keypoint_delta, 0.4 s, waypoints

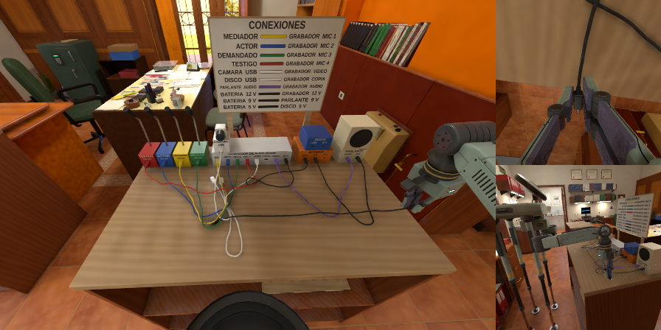R 498 442 323, 20 98 4, -20 0 98, 12. Base. Head 0 41. Camera 506, 0 66 75, 100 0 0

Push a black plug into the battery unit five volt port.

R523499497500500502505500493 B500500500
